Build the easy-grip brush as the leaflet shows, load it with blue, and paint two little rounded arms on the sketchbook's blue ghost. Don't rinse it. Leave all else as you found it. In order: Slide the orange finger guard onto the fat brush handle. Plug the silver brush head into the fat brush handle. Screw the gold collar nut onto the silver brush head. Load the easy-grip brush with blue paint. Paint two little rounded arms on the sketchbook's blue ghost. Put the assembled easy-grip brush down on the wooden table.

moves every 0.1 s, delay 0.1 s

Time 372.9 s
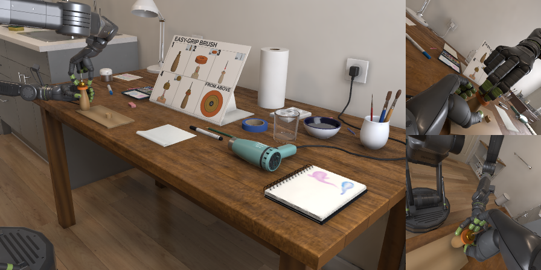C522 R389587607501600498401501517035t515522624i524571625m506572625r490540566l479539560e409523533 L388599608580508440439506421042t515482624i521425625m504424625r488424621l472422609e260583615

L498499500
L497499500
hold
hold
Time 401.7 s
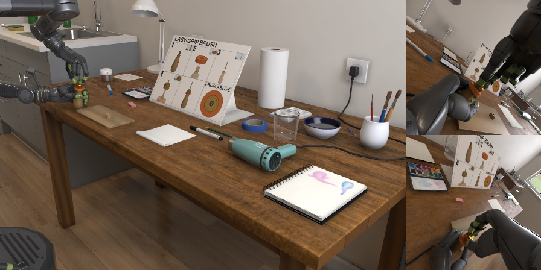C522 R383588613502600498598498482013t514533624i524561625m506560624r490543557l478542552e395512556 L385602608580512441440513421003t516459621i521440623m504442622r488437620l472434609e258582616

R496501501 L498499500t499514502i500490501m500489502r500491501l500492500
R494501503 L497499502499500500500t499509502i500495501m500494502r500497501l500498500
R492501503 L496499504498500501500t499512502i500492501m500491502r500494501l500494500
R490501503 L496499505498500501500t500506501i500497501m500496501r500498500l500499500
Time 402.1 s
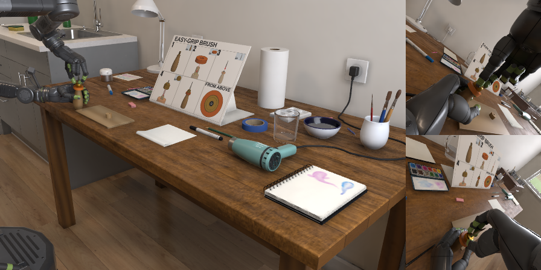C522 R382588614502600498598498482012t514533624i524561625m506560624r490543557l478542552e394513556 L384602609580511441440512421020t515469623i521434624m504434624r488431621l472429609e257582617

R491502504 L496499506497499501500t500511501i500492501m500492501r500493500l500493500
R492502504t502505499 L496499508495499501500t500513500i500488500m500488500r500489500l501492500
R493502503 L495500509494500502500t500513500i500487500m500488500r500488500l501490501
R495501501 L494500510494500502500t500501500i501500500m500501500r500501500l500500501
